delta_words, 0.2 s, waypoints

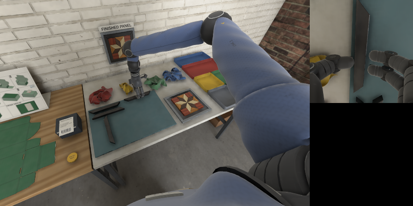R -130 693 710, 0 100 0, 44 0 -90, 26, tips 0 -25 158, 15 23 160, -15 24 160. Camera 1536, 0 75 67, 100 0 0

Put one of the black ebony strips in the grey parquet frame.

R down 12 away 1 tipaway 0 open 1t500500500i500501500m500501500
